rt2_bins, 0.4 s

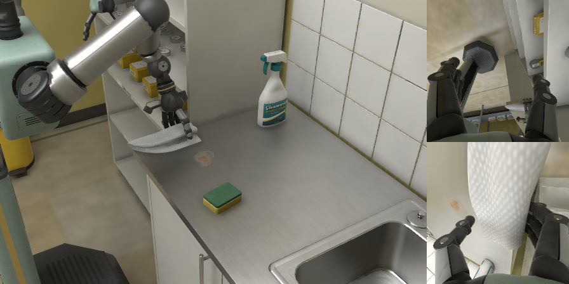R 488 -178 928, 10 -43 -90, -1 90 -44, 87, tips 0 -53 145, 23 52 147, 0 52 147, -23 51 147. L 428 323 1107, -5 -13 -99, 90 -43 1, 126, tips 0 76 145, 23 -74 147, 0 -74 147, -23 -74 147. Camera -122 -1430 1875, 41 71 -58, 86 -50 0

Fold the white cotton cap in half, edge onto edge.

0 128 129 132 128 128 128 97 128 132 128 128 124 128 128 125 128 128 124 128 128 128 128 128 128 128 0 128 128 128 128 128 128 128 128 128 128 128 128
